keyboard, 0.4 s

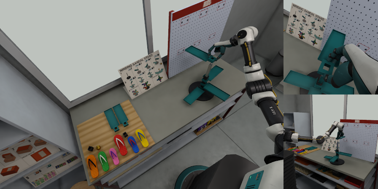R 419 654 773, -29 94 -20, -61 -2 80, 34, tips 15 23 124, 25 71 126, 6 71 125, -10 43 56, -22 42 51. Base. Camera 1025, -10 79 60, 99 12 0

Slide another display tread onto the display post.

> d4 f12 w2 q1 x15
